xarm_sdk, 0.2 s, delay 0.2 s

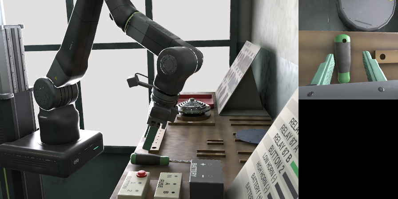R 491 -182 70, -39 5 -92, -30 94 18, 48. Base. Camera 819 -951 378, -37 90 -23, 93 38 -4
arm.set_servo_cartesian([490.7, -182.3, 70.5, 168.8, -20.2, -158.3])
arm.set_gripper_position(372)
base.move(0.0, 0.0, 0.0)

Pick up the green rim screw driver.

arm.set_servo_cartesian([453.8, -182.7, 87.0, 140.5, 5.6, -149.6])
base.move(0.0, 0.1, 0.0)
